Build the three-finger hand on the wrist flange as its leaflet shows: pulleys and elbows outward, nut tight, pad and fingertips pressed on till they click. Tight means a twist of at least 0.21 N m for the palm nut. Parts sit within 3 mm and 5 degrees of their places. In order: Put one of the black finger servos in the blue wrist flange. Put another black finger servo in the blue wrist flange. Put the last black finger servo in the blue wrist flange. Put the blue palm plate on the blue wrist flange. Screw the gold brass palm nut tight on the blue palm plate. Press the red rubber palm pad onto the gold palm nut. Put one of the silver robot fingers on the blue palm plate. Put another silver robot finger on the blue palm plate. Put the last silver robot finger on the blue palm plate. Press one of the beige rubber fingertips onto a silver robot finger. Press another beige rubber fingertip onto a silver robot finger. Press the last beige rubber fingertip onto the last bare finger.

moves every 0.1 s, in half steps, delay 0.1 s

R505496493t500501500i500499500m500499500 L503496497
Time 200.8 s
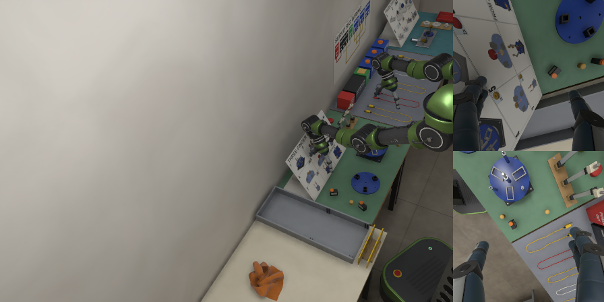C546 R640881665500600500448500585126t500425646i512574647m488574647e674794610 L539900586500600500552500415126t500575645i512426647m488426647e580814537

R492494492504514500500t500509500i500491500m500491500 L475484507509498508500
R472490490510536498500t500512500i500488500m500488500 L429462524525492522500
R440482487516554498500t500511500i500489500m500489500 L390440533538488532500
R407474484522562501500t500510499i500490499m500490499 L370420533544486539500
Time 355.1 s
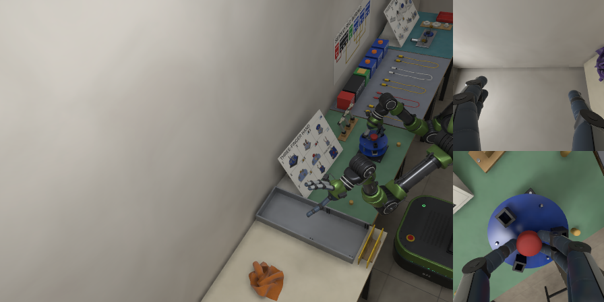C546 R617917633502600501593497537030t500476645i512522646m488523646e694920631 L511807464409487461494598483126t500575645i512426647m488426646e593876501

R504514502
R504516502t500511497i500491497m500489497
R503516500t500513496i500490497m500488497
R503514500t500515496i500489497m500486497
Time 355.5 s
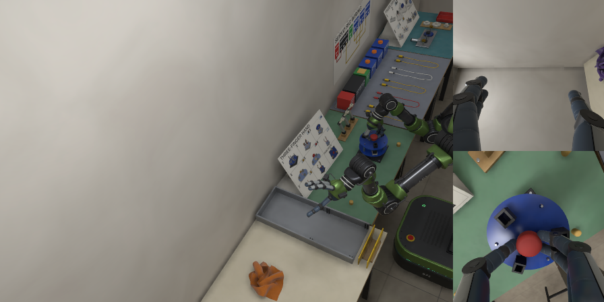C546 R617918633502600502593498537029t500476645i512522646m488523645e695921631 L512807463409487461494598483126t500575645i512426647m488426646e593876501

R503508500t500516495i500488496m500486496
R503504500
R503502500m500485496
R503500500
hold
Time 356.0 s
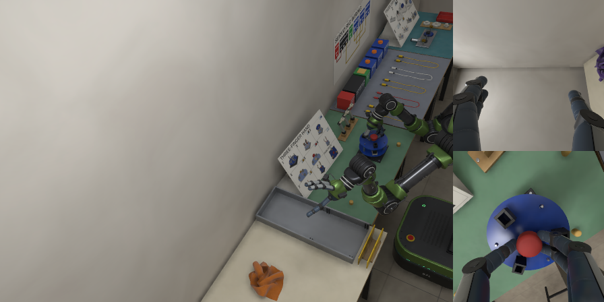C546 R617918634502600501593497537029t500476644i512521646m488523645e694921631 L511807464409488461494598483126t500575645i512426647m488426646e593877501

hold
R503498500
R503494500
hold
Rt500510498i500492498m500489497
Rt500512497i500491498m500488497
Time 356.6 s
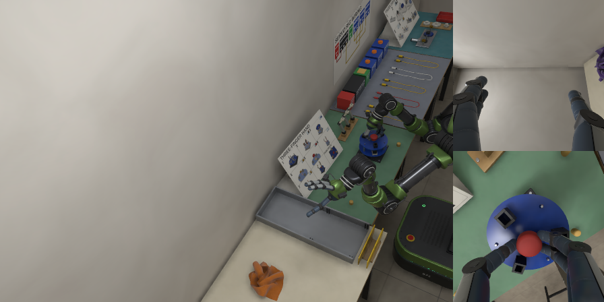C546 R617917634503600501593497537029t500476644i512522646m488523646e694920632 L511807464409488461494598483126t500575645i512426647m488426646e593876501

Rt500514496i500489497m500487496
Rt500516495i500488496m500485496
Rm500485495
Rt500508498i500494498m500492498
Rt500499500i500500501m500499500
Rt500498500i500502500m500502500
Rt500497500i500503500m500503500
Rt500497500i500504500m500504500
Rt500497500i500504500m500504500
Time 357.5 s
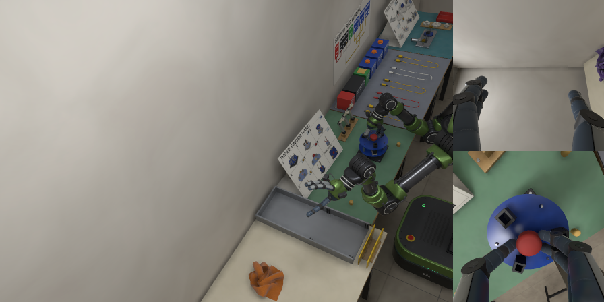C546 R617917633502600501593497537035t500473645i512525647m488526646e694920631 L511807464409487461494598483126t500575645i512426647m488426646e593876501

Rm500502500
Rt500498500i500503500m500501500
Rm500501500
Ri500502500
Rt500499500
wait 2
R503478500
R503454500
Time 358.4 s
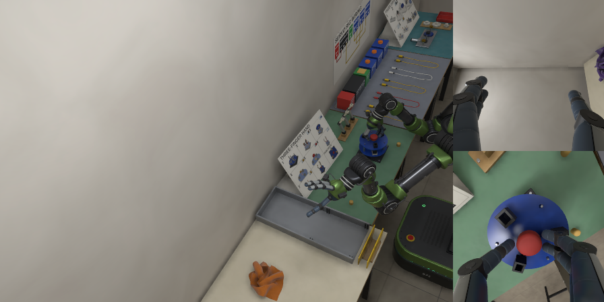C546 R617917633502600501593497537043t500469645i512530647m488529646e694920632 L511807464409488461494598483126t500575645i512426647m488426646e593876501

R503430500
R503422500
R503442500
R503466500
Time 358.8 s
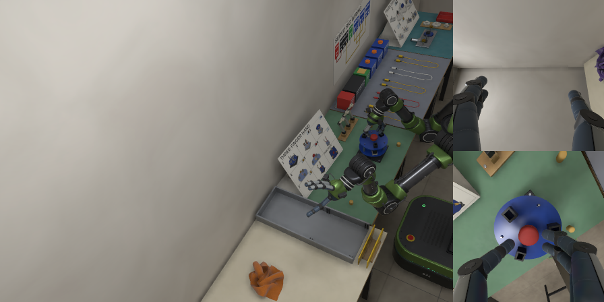C546 R617908633502600501593497537043t500469645i512530647m488529646e688917632 L511807464409487461494598483126t500575645i512426647m488426646e593876501

hold
hold
hold
hold
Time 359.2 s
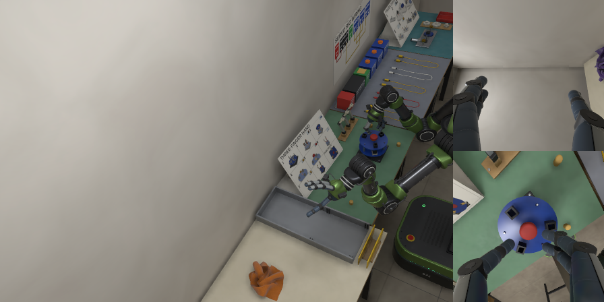C546 R617904633502600501593497537043t500469645i512530647m488529646e685916633 L511807464409487461494598483126t500575645i512426647m488426646e593876501

B500503500
B499510500
B498521500
B497533499
B497542499
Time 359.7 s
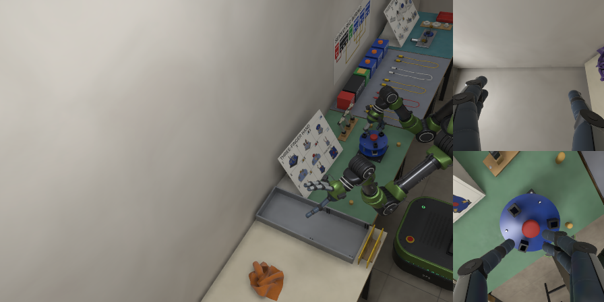C546 R615904631502600501593498537043t500469645i512530647m488529646e683916629 L510807461409487461494598483126t500575645i512426647m488426646e591877497

B496549499
B495554499
B495556499
B496555499
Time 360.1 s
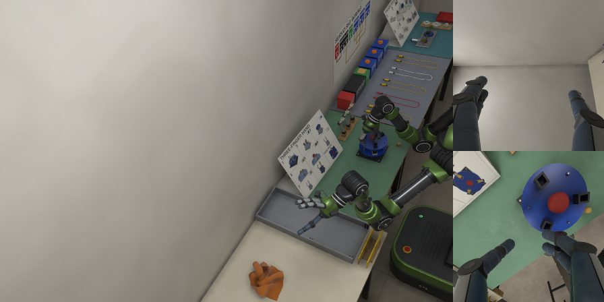C546 R605904612503600501593497536043t500469645i512530647m488529646e673916611 L499808442409488462494598483126t500575645i512426647m488426646e581877480

B496552499
B496548499
B496540500
B497531500
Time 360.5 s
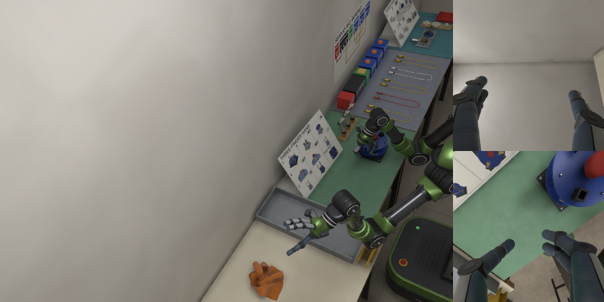C546 R594904592503600502593497536043t500469645i512530647m488529646e662916592 L487808423408488462494598483126t500575645i512426647m488426646e570876461

B498520500
B499509500
hold
hold
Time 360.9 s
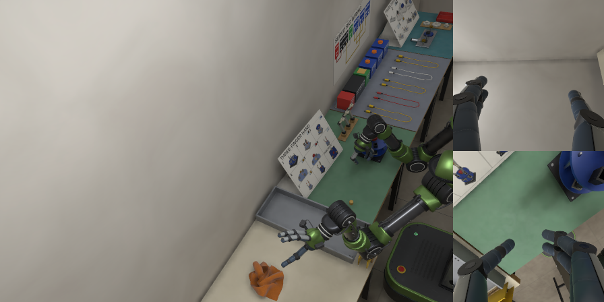C546 R590904584503600502593497536043t500469645i512530647m488529646e658916583 L483808414408488462494598483126t500575645i512426647m488426646e565876452

hold
hold
hold
hold
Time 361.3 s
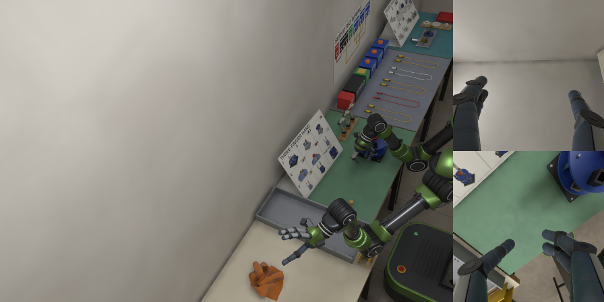C546 R590904585502600501593497536043t500469645i512530647m488529646e658916583 L483807416408487462494598483126t500575645i512426647m488426646e566876452

hold
hold
R508474536501502510500t500505500i500495499m500496500 L504496502
R512452570502506520500
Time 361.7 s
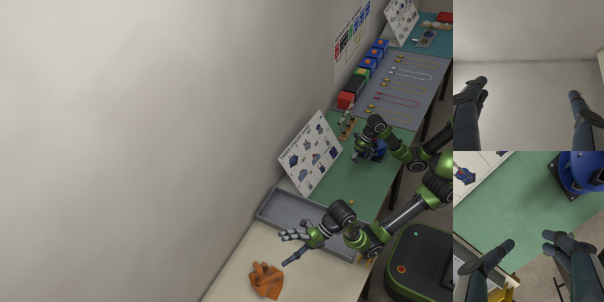C546 R590904584502600501593497536043t500469645i512530647m488529646e658916583 L483807415408487462494598483126t500575645i512426647m488426646e566876452

R516444610503508524500i500495500m500496500
R518454633505508523500t500503500i500497500m500497500
R517466644506506516500t500501500i500499500m500499500
R516474648507506510500t500506499i500496499m500496499
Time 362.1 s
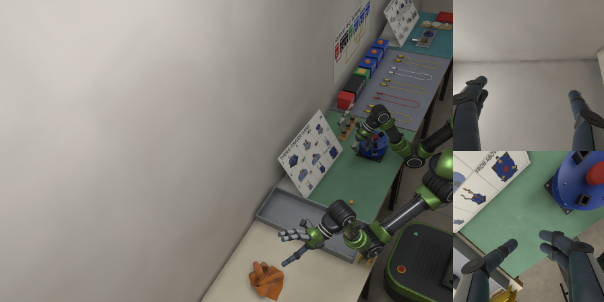C546 R591896599491600503594507533034t500474645i512525646m488525646e658915591 L483807415408488462494598483126t500575645i512426647m488426646e566876452

R514478647505506506500t500500501i500500501m500500501
R513482648504506502500t500499500i500501500
R514486649504506499500m500501501
R514490652i500501500
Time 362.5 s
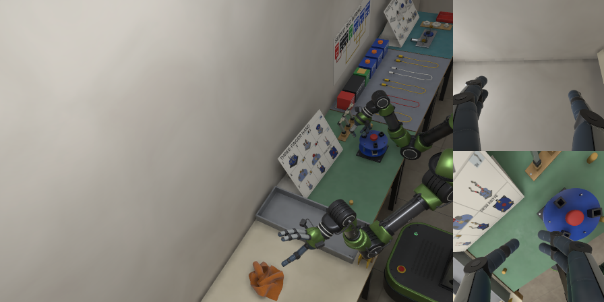C546 R593893623487599506595511530031t500476645i512524647m488524647e658912603 L483807415408487462494598483126t500575645i512426647m488426646e566876452

R517492652502506496500
R517496652500506494500
R515498651499506490500
R515502651496506490500
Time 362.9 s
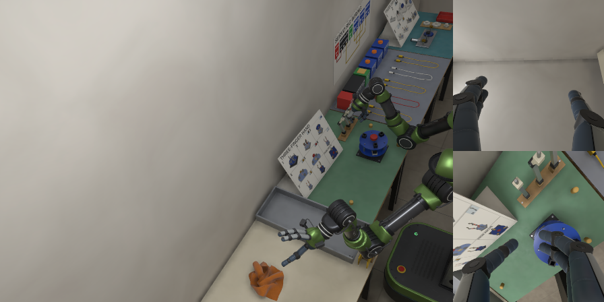C546 R595891648490599507596508527033t500475645i512525647m488525647e658906616 L483807415408487462494598483126t500575645i512426647m488426646e566876452

R513504651494506487500
R514508652491506487500
R514516649491506487500
R514524644491506490500
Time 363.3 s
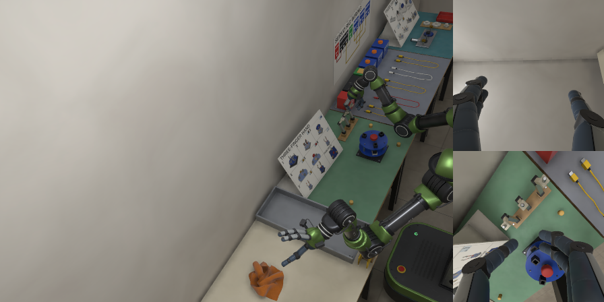C546 R597892673497600503597502524033t500475645i512525647m488525647e658897630 L483807415408487462494598483126t500575645i512426647m488426646e566876452

R514536620493506493500
R510542591496506496500
R507540553
R504530526
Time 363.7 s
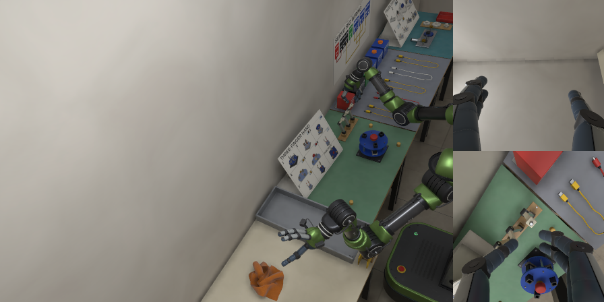C546 R599897694503600498598498520033t500475645i512525647m488525647e658887640 L483807415408487462494598483126t500575645i512426647m488426646e566876452

hold
hold
hold
hold
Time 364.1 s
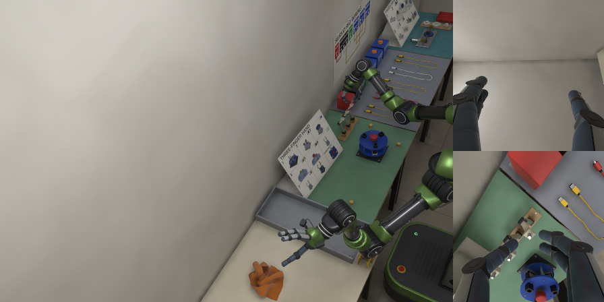C546 R599901697503600498598497520033t500475645i512525647m488525647e659887641 L483807415408488462494598483126t500575645i512426647m488426646e566876452

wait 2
R501518499
R501536499
R501542499
R501534499
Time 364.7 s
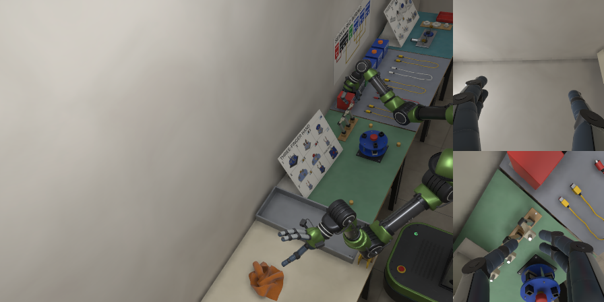C546 R599904697503600498598497520033t500475645i512525647m488525647e660888640 L483807415408487462494598483126t500575645i512426647m488426646e566876452

R503522500
R503516500
hold
R503504500
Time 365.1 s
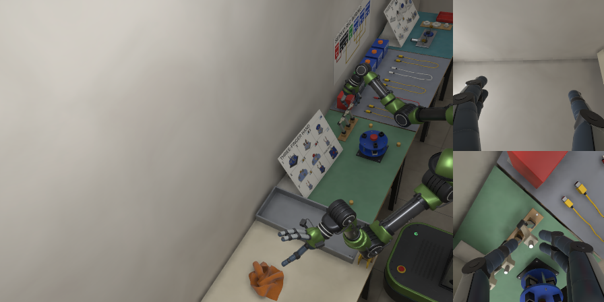C546 R599909697503600498598497520033t500475645i512525647m488525647e660890639 L483807415408487462494598483126t500575645i512426647m488426646e566876452

hold
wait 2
Rt500504500i500495500m500494499
hold
Ri500495500m500494500
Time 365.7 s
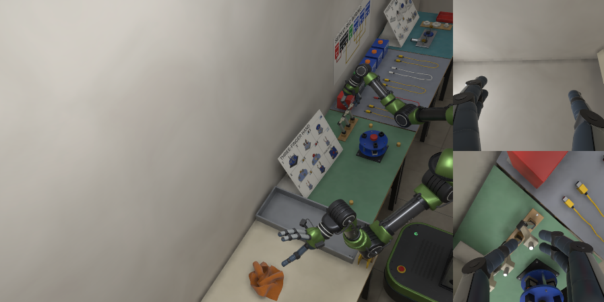C546 R599909697503600498598498520031t500475645i512524647m488524647e660890639 L483807415408487462494598483126t500575645i512426647m488426646e566876452

Rt500504500i500495500m500495500
Rt500504500i500495500m500496500
Rt500504500i500495500m500495500
Rt500504500i500495500m500495500
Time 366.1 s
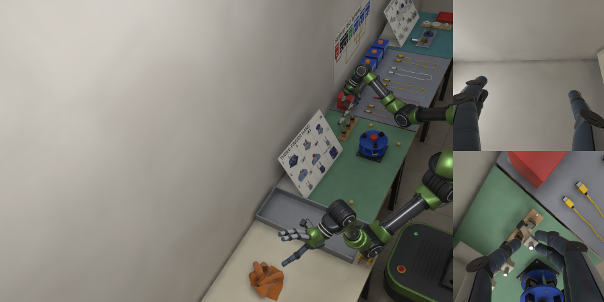C546 R599909697503600498598498520020t500480645i512518647m488517647e660890639 L483807415408487462494598483126t500575645i512426647m488426646e566876452

Rt500504500i500495500m500495500
Rt500499500i500495500m500499500
Rt500503499i500497499m500497499
Rt500508497i500495497m500494497
R501500501t500511496i500494497m500493497
Rt500508497i500495498m500494498
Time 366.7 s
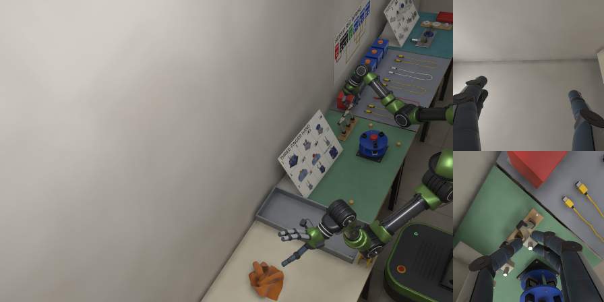C546 R599909697503600498598497520012t500483645i512513646m488513646e660890639 L483807415408487462494598483126t500575645i512426647m488426646e566876452

Ri500494498m500494498
Rm500493498
hold
Rt500508497
hold
R503496500i500493497m500492497
R503484500t500509497
R503470500
R503464500
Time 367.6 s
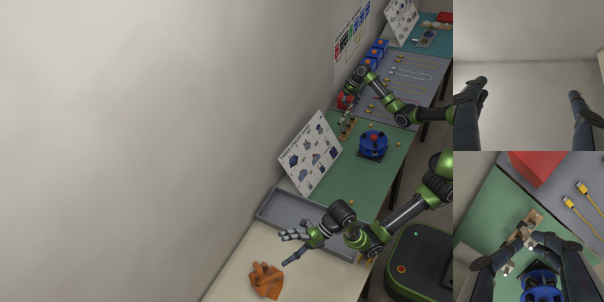C546 R599909697503600498598497520012t500484645i512513646m488513647e660890639 L483807415408487462494598483126t500575645i512426647m488426646e566876452

R503468500t500510496i500492497
R503478500m500491496
R503484500
hold
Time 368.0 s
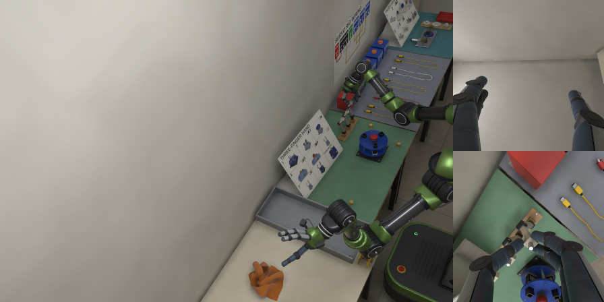C546 R599904697503600498598498520011t500484645i512513646m488513646e660888640 L483807415408487462494598483126t500575645i512426647m488426646e566876452

hold
hold
hold
R503496500
R503492500e499492501 L504490499e500494503
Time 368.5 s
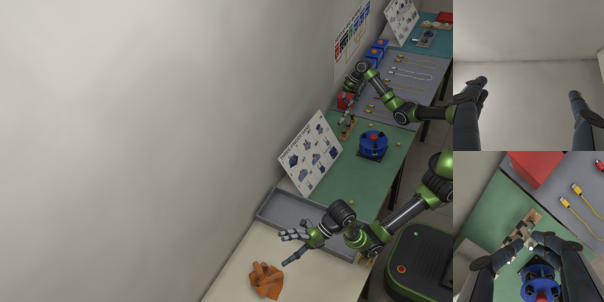C546 R599903697503600498598498520011t500484645i512513646m488512646e659887640 L483807415408487462494598483126t500575645i512426647m488426646e566876452

R503482500e500482500 L503482500e500484503
R503472500e499472499 L503470500e500472503
R503462500e499460499 L504460502e498464504
R503452500e499452501 L506452500e498454504
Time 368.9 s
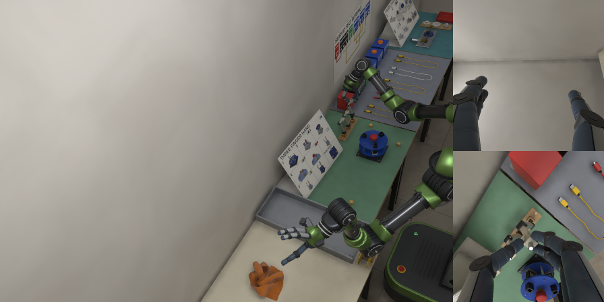C546 R599900697503600498598498520011t500484645i512513646m488512646e659885640 L483804415408487462494598483126t500575645i512426647m488426646e566874452

R503442500e499446501 L506442500e497446503
R501434499e497440503 L504434499e493438501
R501438499e497442503 L503436500e496440501
R503442500e499444501 L503440500e497444503
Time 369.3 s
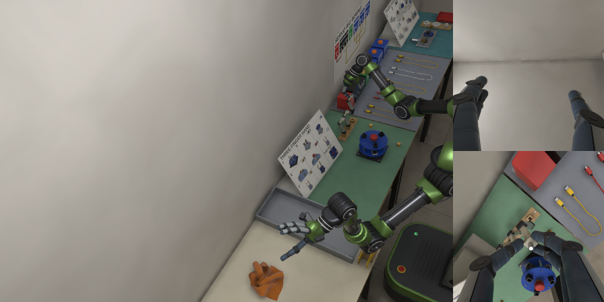C546 R599890697503600498598498520011t500484645i512513646m488512646e659877641 L483795415408487462494598483126t500575645i512426647m488426646e565866452

R503446500e500446500 L503444500e498448504
R503446500e500446500 L503444500e498446504
R503444500e499444501 L504444502e498446504
R503446500e500446500 L506446500e498448504
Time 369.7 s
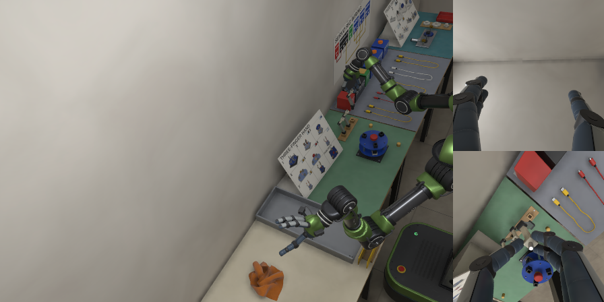C546 R599881697503600498598498520011t500484645i512513646m488512646e659868641 L483786415408488462494598483126t500575645i512426647m488426646e565857451

R504448499e500446500 L506446500e500450503
R504446499e500446500 L504444499e500446503
R503446500e500444500 L503444500e498446504
R503442500e499442501 L503442500e498444504
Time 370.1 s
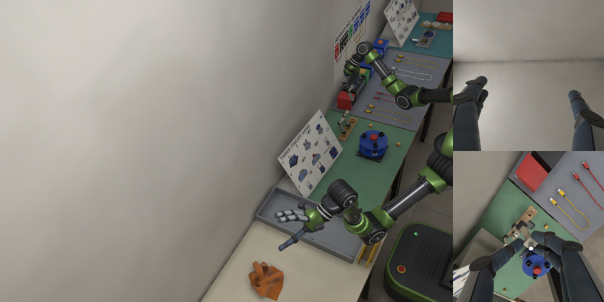C546 R599873697503600498598498520011t500484645i512513646m488512646e659860641 L483777415408488462494598483126t500575645i512426647m488426646e565848451

R503444500e499442501 L504444502e498446504
R503446500e499444501 L504444502e498446504
R503448500e500446500 L506446500e498448504
R503446500e499444501 L504444499e497446503
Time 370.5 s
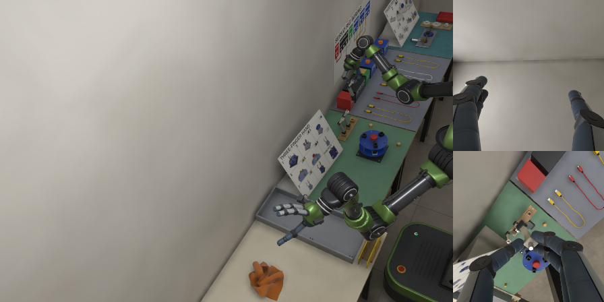C546 R599864697503600498598498520011t500484645i512513646m488512646e659850641 L483768415408488462494598483126t500575645i512426647m488426646e565839452

R503444500e499444501 L504444499e498446504
R503446500e499444501 L503444500e498448504
R503448500e500446500 L503448500e498450504
R503448500e499446501 L504446502e498448504
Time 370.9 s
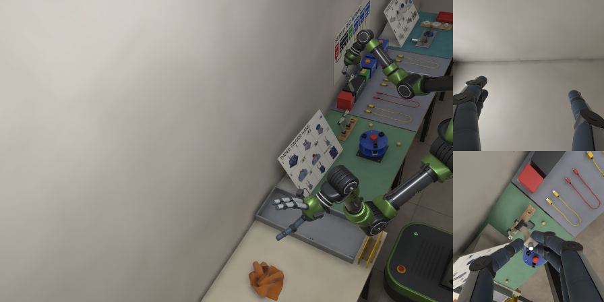C546 R599855697503600498598498520011t500484645i512513646m488512646e659842641 L483760415408487462494598483126t500575645i512426647m488426646e565830451

R504448499e500446500 L504448502e498450504
R504446499e500446500 L506446500e498448504
R504446499e500446500 L504446499e498448504
R503444500e499444501 L504444499e497446503
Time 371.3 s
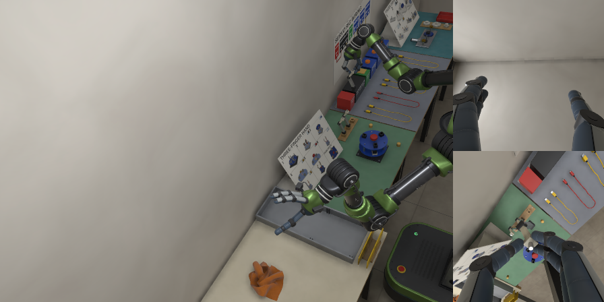C546 R599847697503600498598498520011t500484645i512513646m488512646e659833641 L483751415408488462494598483126t500575645i512426647m488426646e565822452

R503446500e499444501 L504444499e498448504
R503444500e499444501 L504444502e498446504
R503448500e499444501 L504446502e498448504
R504448502e499446501 L504446502e498448504
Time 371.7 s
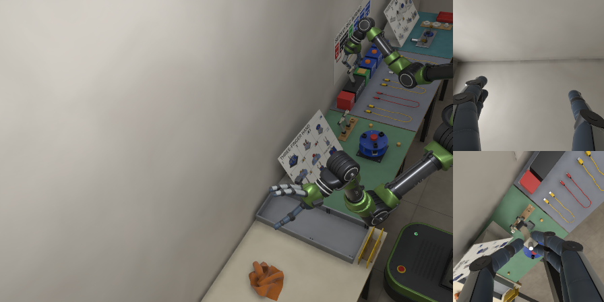C546 R599838697503600498598498520011t500484645i512513646m488512646e659825641 L483742415408488462494598483126t500575645i512426647m488426646e565813451

R504450502e499446501 L506448500e498450504
R504452502e500448500 L506450500e501452504
R504458499e500450497 L504456499e503458506
R504466499e500460497 L504466499e503466506
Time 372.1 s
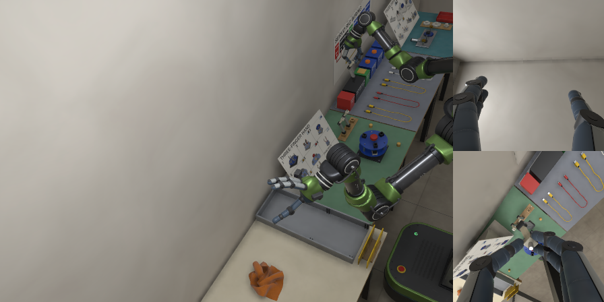C546 R599830698503600498598498520011t500484645i512513646m488512646e659816641 L483734415408488462494598483126t500575645i512426647m488426646e565805451

R504478499e499472499 L504478499e503478506
hold
R503494500
hold
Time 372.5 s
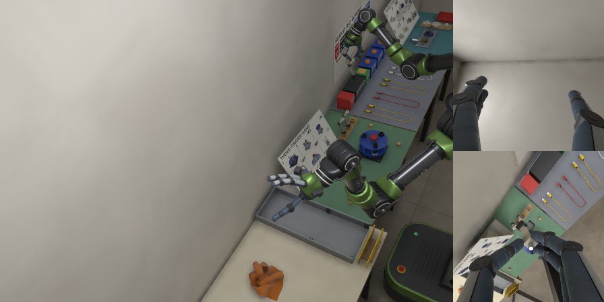C546 R599827697503600498598498520011t500484645i512513646m488512646e660811640 L483731415408488462494598483126t500575645i512426647m488426646e566800452

hold
R503496500 L504496502
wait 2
R504512499503484503500
R504532499505462506500
R504548499512444511500
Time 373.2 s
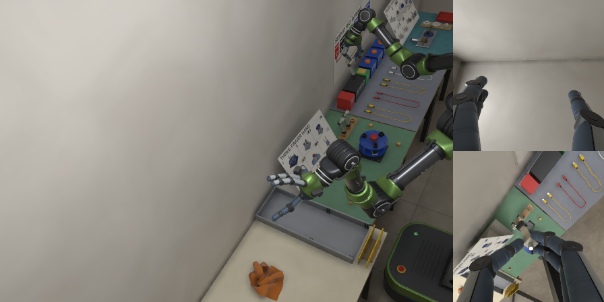C546 R599827697503600499598498521011t500484645i512513646m488512646e660811640 L483731415408487462494598483126t500575645i512426647m488426646e566800452

R504552499519436515500
R506550497527436518500
R507546496533436519500
R509542495536438519500
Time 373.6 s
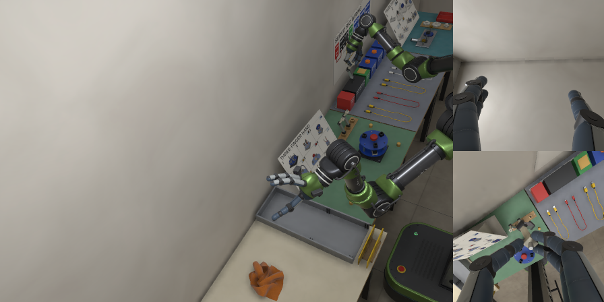C546 R599835697495600508585500552011t500484644i512513646m488512646e662816638 L483731415408488462494598483126t500575645i512426647m488426646e566800452

R509540495540440518500
R507538493542442516500
R507540493545442511500
R506540495545442505500
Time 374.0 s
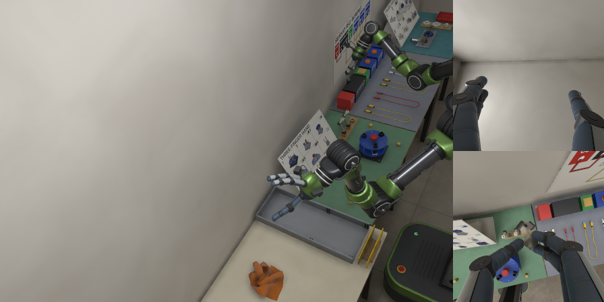C546 R599842697479594525563493578011t500484644i512513646m488512646e667824632 L483731415408487462494598483126t500575645i512426647m488426646e566800452

R506540495545440502500
R506538495547442498500
R507538493547442495500
R507536493547444490500
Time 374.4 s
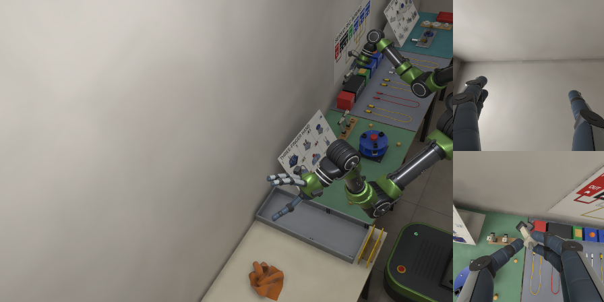C546 R599849696466585539535472590011t500484644i512513646m488512646e671831626 L483731415408488462494598483126t500575645i512426647m488426646e566800452

R507538493545444484500
R506536492543444479500
R508538490542444475500
R509536489540444472500
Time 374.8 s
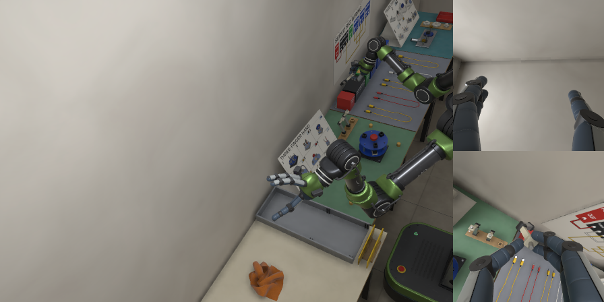C546 R600855696458577548503448585011t500484644i512513646m488512646e673835620 L483731415408488462494598483126t500575645i512426647m488426646e566800452

R511536488538444468500
R511534488536444465500
R512534486534444463500
R512532484532444460500
